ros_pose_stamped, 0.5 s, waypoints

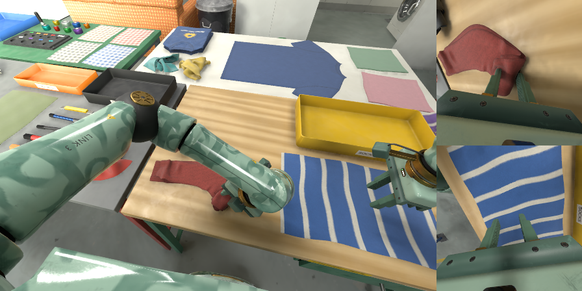R 376 -334 972, 5 7 -100, 99 -12 4, 40. L 350 17 873, 23 39 -89, -45 -77 -45, 32. Base. Head 10 52. Camera 126 13 1405, 61 11 -79, 17 -99 0
right_pose: {position: {x: 0.3762, y: -0.3338, z: 0.9720}, orientation: {x: -0.748, y: -0.662, z: -0.043, w: 0.010}}
right_gripper: {position: 0.0400}
left_pose: {position: {x: 0.3502, y: 0.0172, z: 0.8726}, orientation: {x: -0.940, y: 0.251, z: -0.062, w: 0.223}}
left_gripper: {position: 0.0321}
base: {forward: 0.0000, left: 0.0000, turn_left: 0.000}
head: {pan: 0.173, tilt: 0.907}

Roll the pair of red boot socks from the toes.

right_pose: {position: {x: 0.3767, y: -0.3340, z: 0.9724}, orientation: {x: -0.748, y: -0.662, z: -0.043, w: 0.010}}
left_pose: {position: {x: 0.3528, y: 0.0215, z: 0.8701}, orientation: {x: -0.940, y: 0.252, z: -0.061, w: 0.222}}
left_gripper: {position: 0.0220}
base: {forward: -0.0001, left: 0.0000, turn_left: 0.000}
